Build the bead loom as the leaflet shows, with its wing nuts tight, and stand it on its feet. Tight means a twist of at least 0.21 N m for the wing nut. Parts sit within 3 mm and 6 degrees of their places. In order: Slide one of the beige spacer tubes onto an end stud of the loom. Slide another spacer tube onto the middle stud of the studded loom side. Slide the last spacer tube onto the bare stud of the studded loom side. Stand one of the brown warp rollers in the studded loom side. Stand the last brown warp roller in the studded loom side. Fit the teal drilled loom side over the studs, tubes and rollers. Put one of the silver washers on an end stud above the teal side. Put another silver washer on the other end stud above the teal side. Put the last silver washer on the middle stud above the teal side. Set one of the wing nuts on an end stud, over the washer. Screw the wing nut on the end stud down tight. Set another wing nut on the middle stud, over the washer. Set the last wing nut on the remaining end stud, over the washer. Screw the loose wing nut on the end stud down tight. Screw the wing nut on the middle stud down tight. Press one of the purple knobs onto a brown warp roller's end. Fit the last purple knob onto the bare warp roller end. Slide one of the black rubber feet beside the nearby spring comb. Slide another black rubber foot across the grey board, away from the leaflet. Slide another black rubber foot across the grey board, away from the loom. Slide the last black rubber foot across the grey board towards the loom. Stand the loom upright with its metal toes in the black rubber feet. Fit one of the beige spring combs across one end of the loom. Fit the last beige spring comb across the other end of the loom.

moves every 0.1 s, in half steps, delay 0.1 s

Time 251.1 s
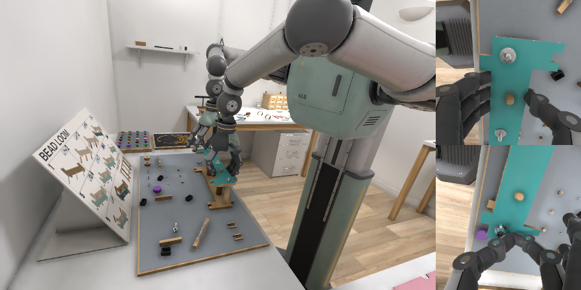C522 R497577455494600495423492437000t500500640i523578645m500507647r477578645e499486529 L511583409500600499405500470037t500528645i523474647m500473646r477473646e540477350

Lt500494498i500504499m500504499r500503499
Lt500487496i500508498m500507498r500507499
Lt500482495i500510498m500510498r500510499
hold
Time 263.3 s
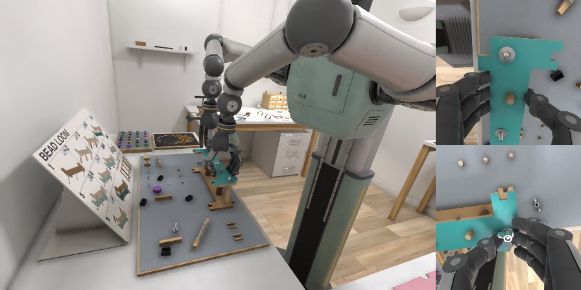C522 R497577454501600499476501597013t500484645i523513646m500514647r477514647e496477522 L511583409500600499405500469037t500527645i523473647m500473647r477473646e540477349

hold
hold
hold
Lt500483495
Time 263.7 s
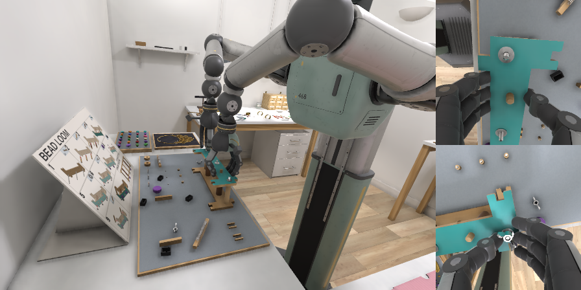C522 R497577454501600499479501598013t500484645i523513646m500514647r477514647e496477522 L511583409500600500405500469037t500527645i523473647m500473647r477473646e540477349

hold
hold
hold
hold
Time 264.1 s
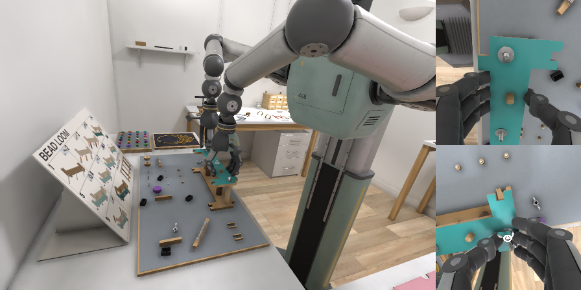C522 R497577454501600499479501598013t500484645i523513646m500514647r477514647e496477522 L511583409500600500405500469037t500527645i523473647m500473647r477473646e540477349

hold
hold
hold
hold
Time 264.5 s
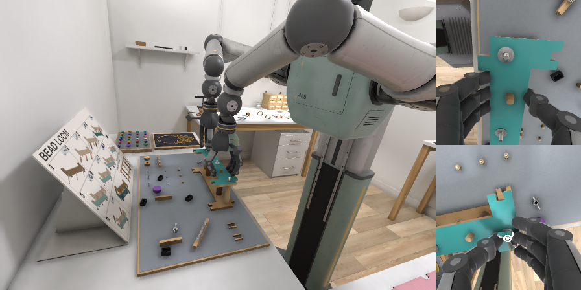C522 R497577454501600499479501598013t500484645i523513646m500514647r477514647e496477522 L511583409500600499405500469037t500527645i523473647m500473647r477473646e540477349

hold
hold
hold
hold
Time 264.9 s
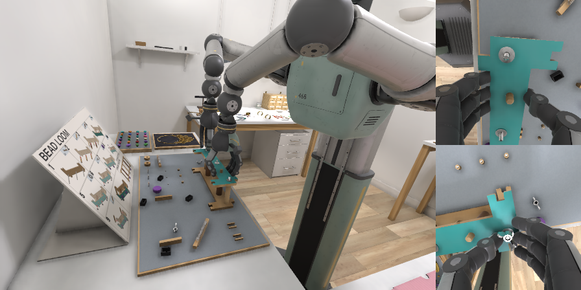C522 R497577454501600499479501598013t500484645i523513646m500514647r477514647e496477522 L511583409500600499405500469037t500527645i523473647m500473647r477473646e540477349

hold
hold
hold
hold
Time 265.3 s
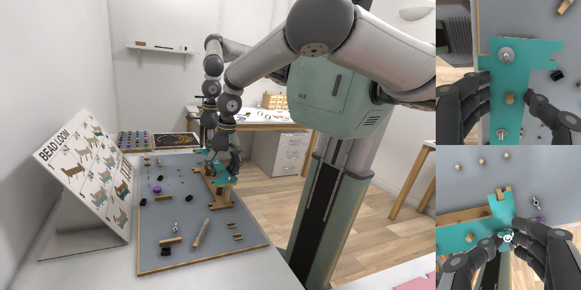C522 R497577454501600499479501598012t500484645i523513646m500514647r477514647e496477522 L511583409500600500405500469037t500527645i523473647m500473647r477473646e540477349

hold
hold
hold
hold
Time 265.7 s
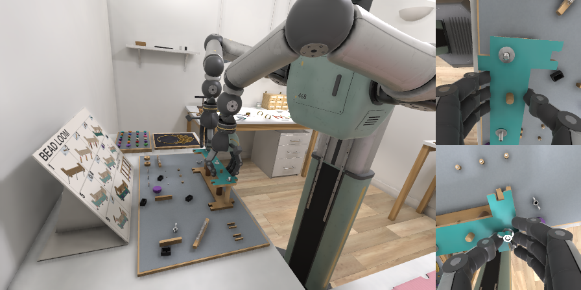C522 R497577454501600499479501598012t500484645i523513646m500514647r477514647e496477522 L511583409500600500405500469037t500527645i523473647m500473647r477473646e540477349

hold
hold
R503498497500520500500
R503498497500544500500
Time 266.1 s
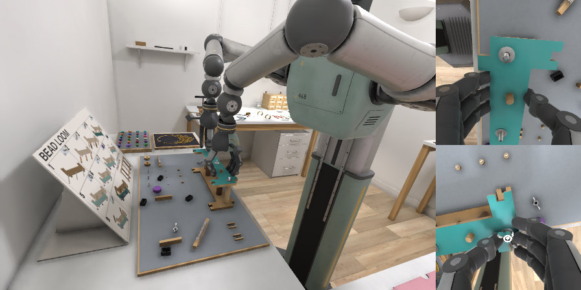C522 R496577454501600499479501598012t500484645i523513646m500514647r477514647e496477522 L511583409500600499405500469036t500527645i523473647m500473647r477473646e540477349

R504498499500568500500
R504500499500588500500e500500498
R504500499502596500500
R504498499502598500500
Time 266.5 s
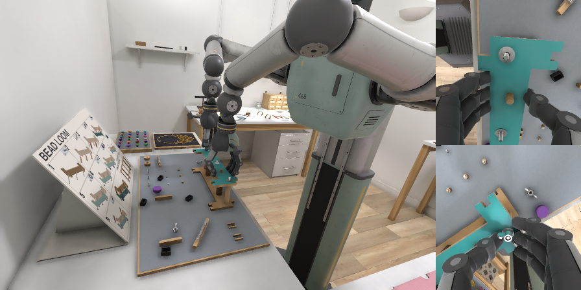C522 R496578454501600498526501596013t500484645i523513646m500515647r477514647e496477522 L511583409500600499405500469036t500527645i523473647m500473647r477473646e540477349

R504498499500598500500
R502498500500598500500m500499499e500502500
R502498500502596500500e499498496
R504498499502598500500t500501499e500502498
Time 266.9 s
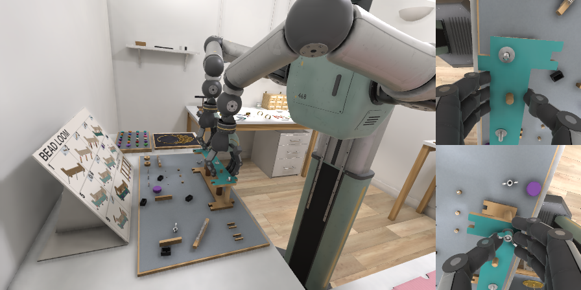C522 R496577455500600499589500546013t500484645i523513646m500514647r477514647e496478522 L511583409500600499405500469036t500527645i523473647m500473647r477473646e540477349

R504498499500598500500m500499500e500506500
R502498500500596500500e498504500
R502498502500578500500
R502498502500556500500
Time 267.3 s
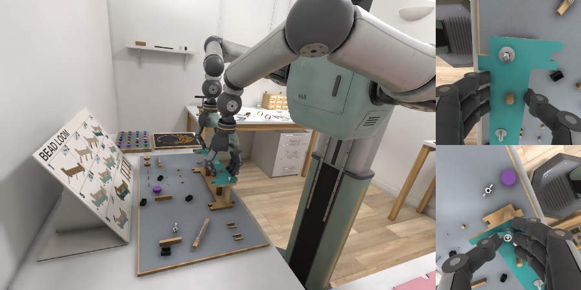C522 R496577455500600499597500477012t500484645i523514646m500514647r477514647e496479523 L511583409500600499405500469036t500527645i523473647m500473647r477473646e540477349

R504498499502530500500
Rt500500501
hold
hold
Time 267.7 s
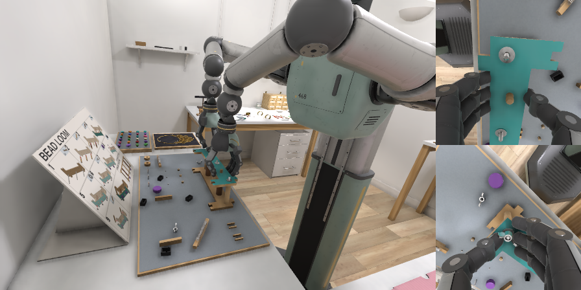C522 R497577455500600500591500459012t500484645i523514646m500514647r477514647e496479522 L511583409500600499405500469036t500527645i523473647m500473647r477473646e540477349

R502500500500520500500
R502500500500544500500
R502500500500570502500
R504498499500586502500t500501499e500500500
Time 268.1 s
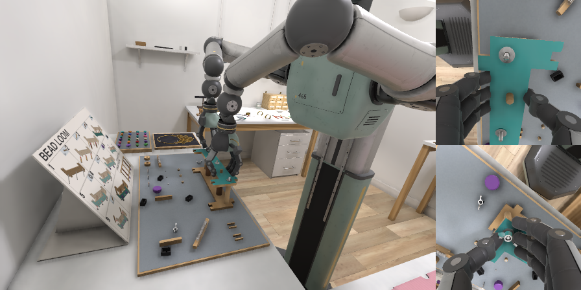C522 R497577455500600500584500445012t500484645i523514646m500514647r477514647e496480522 L511583409500600499405500469036t500527645i523473647m500473647r477473646e540477349

R502498500500596500500e502498500
R502498500500598500500e500502502
R504500499500598500500e498506500
R504500499500598500500e498504500
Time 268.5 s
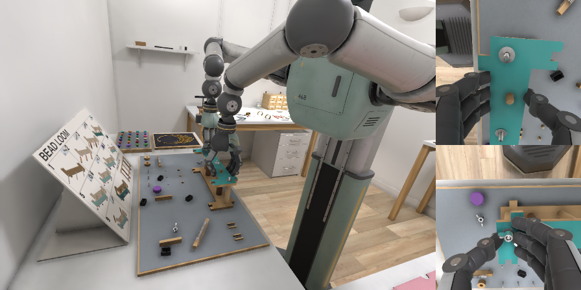C522 R497577455500600501522501402012t500484645i523514646m500514647r477514647e496480523 L511583409500600499405500469036t500527645i523473647m500473647r477473646e540477349

R502498500500598500500e500504500
R502498500500598500500e500504500
R502498500500598500500
R502498500500596500500
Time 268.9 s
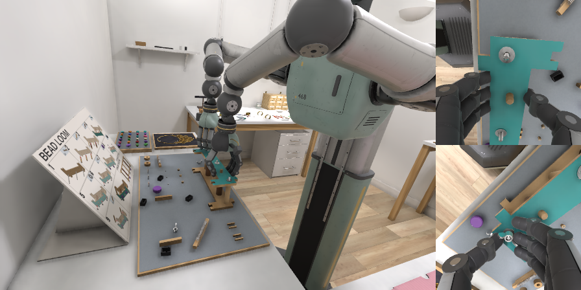C522 R498578455500600501451501413012t500484645i523514646m500514647r477514647e496481523 L511583409500600499405500469036t500527645i523473647m500473647r477473646e540477349

R504498499500578500500
R503498497500556500500m500498500
R502498498500530500500
R502498500
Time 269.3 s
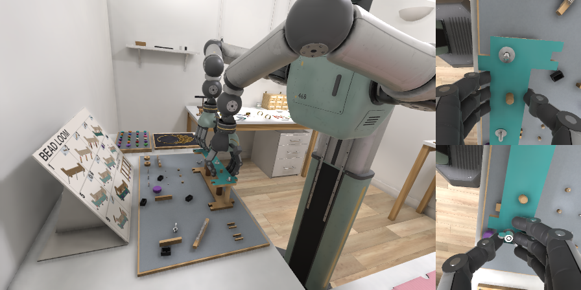C522 R498578454501600500414501449012t500484645i523514646m500514647r477514647e496482523 L511583409500600499405500469036t500527645i523473647m500473647r477473646e540477349

Rt500501500
hold
R504498499502498500500m500498499
R504496499500486500500
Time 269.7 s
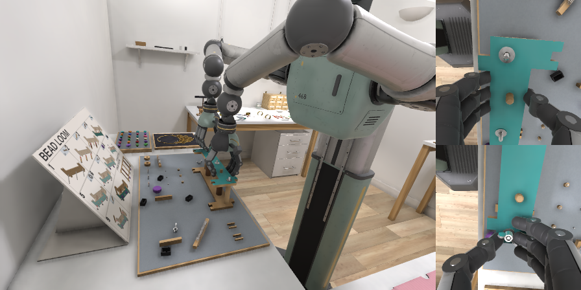C522 R498578455501600501414501450012t500484645i523514646m500514647r477514647e496482523 L511583409500600499405500469036t500527645i523473647m500473647r477473646e540477349

R502494500500474500500e502492498
R502486500500468500500
R502478500500464500500
R502476500500452500500t500499500e504478499
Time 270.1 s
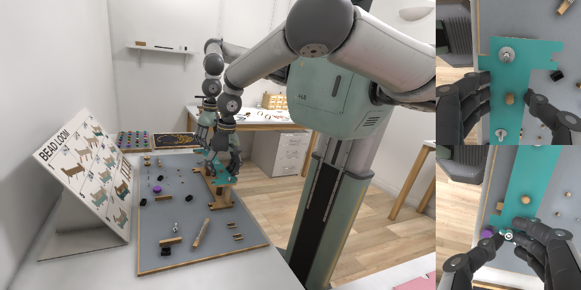C522 R498576455501600501425501434011t500485645i523514646m500513646r477514647e496481523 L511583409500600499405500469036t500527645i523473647m500473647r477473646e540477349

R502478500500438502500m500501500e505468495
R503486497500416502500e503478495
R504494499500398500500e502492498
R502500500500390500500e500496498
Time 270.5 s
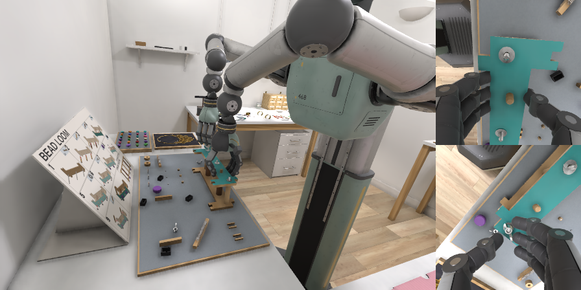C522 R498572455500600501470501405012t500484645i523514646m500513646r477514647e497476523 L511583409500600499405500469036t500527645i523473647m500473647r477473646e540477349

R502500498500388500500e499496496
R502498498500388500500e499496496
R503498497500386500500e499496496
R502498500500386500500e499496496
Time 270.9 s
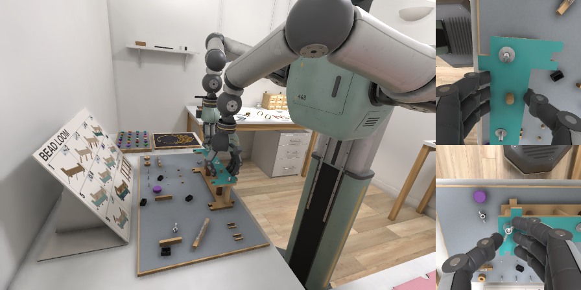C522 R497572455500600500550500414012t500484645i523514646m500514646r477514647e498475523 L511583409500600499405500469036t500527645i523473647m500473647r477473646e541477349

R502498500500388500500e500496498
R502496500500390500500e500496498
R504498499500388500500e500496498
R504498499500386500500e500496498
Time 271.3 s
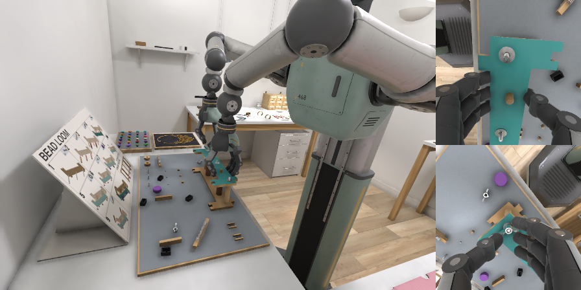C522 R496572455500600500598500480012t500484645i523514646m500514646r477514647e498474523 L511583409500600499405500469036t500527645i523473647m500473647r477473646e540477349

R504498499498388500500e500496498
R503498497498388500500e500496498
R503500497498392502500e498504498
R504502499500410502500e496510499
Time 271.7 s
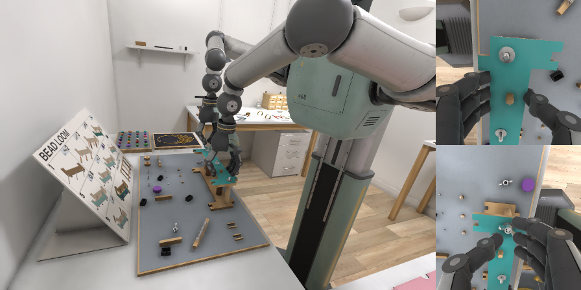C522 R496572454500600499574501567012t500484645i523514646m500514646r477514647e498474522 L511583409500600499405500469036t500527645i523473647m500473647r477473646e540477349

R502504500500438500500e498506498
R502502500500468500500e498504498
Re500502498
hold
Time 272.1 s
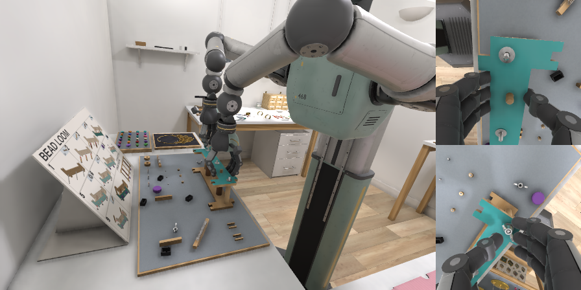C522 R496573454500600499551501586012t500484645i523514646m500514646r477514647e497474522 L511583409500600499405500469036t500527645i523473647m500473647r477473646e540477349

R504500499500500500500
hold
R502500500
R502508500
R502518500
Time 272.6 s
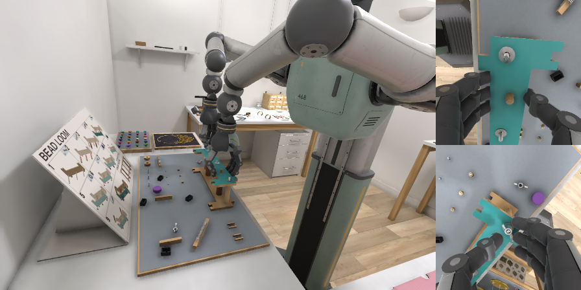C522 R496573454500600499551501586012t500484645i523514646m500514646r477514647e497475522 L511583409500600499405500469036t500527645i523473647m500473647r477473646e540477349

R502520500
R502518500500504500500
R502510500500522500500
R502502500500546502500
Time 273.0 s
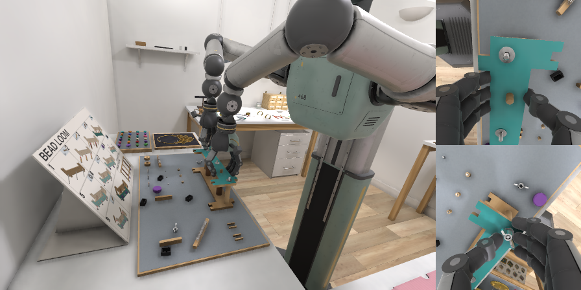C522 R496578454501600499554501584012t500484645i523514646m500514646r477514647e496477522 L511583409500600499405500469036t500527645i523473647m500473647r477473646e540477349

R502498500500574502500e500500498
R502496498500596500500e500500498
R502496498500606500500e498504498
R502498500500608500500t500501500e498506500
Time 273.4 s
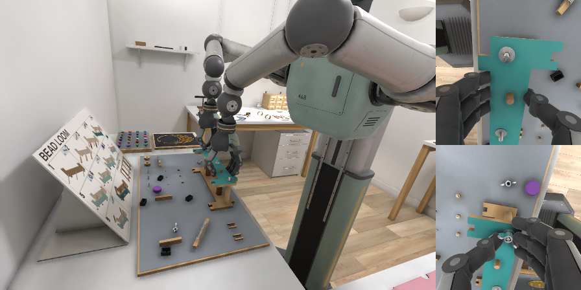C522 R496578455500600499587501549013t500484645i523514646m500514646r477514647e496477522 L511583409500600499405500469036t500527645i523473647m500473647r477473646e540477349

R504498499500608500500e500504500
R504498499500610500500e500506500
R502498500500608500500e498506500
R502498500500608498500m500499500e500506500
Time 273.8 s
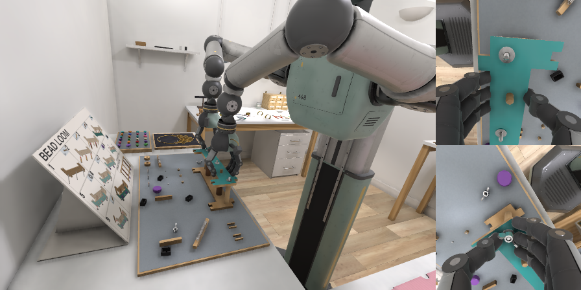C522 R496578455499600500592501460013t500484645i523514646m500515647r477514647e496479522 L511583409500600499405500469036t500527645i523473647m500473647r477473646e540477349

R504498499500608500500e500504500
R504498499502610500500e498506500
R502498500502608500500t500502499e498506498
R502498500500606500500e498504500
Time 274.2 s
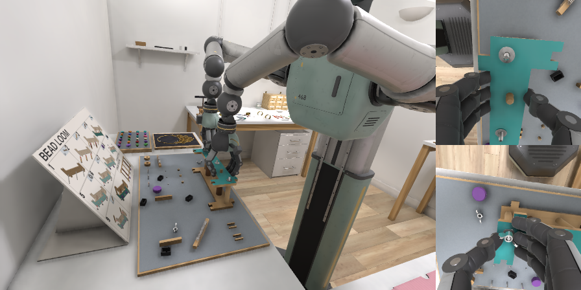C522 R497578455500600501534501406013t500484645i523514646m500515647r477514647e496480522 L511583409500600499405500469036t500527645i523473647m500473647r477473646e540478349

R502498500500610500500e498504502
R502498500500608500500m500498499e500504500
R504498499500608500500e500506500
R504498499500604500500t500501500e500504500
